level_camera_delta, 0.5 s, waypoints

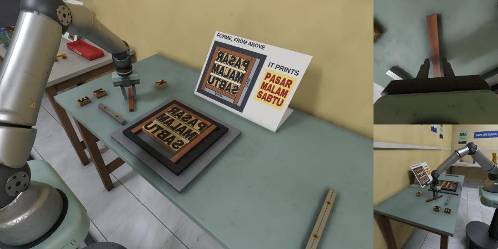R -270 561 847, 0 100 0, 98 0 22, 32. Base. Camera 587, -1 66 75, 100 1 0

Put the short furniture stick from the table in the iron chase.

R500498500500500500477
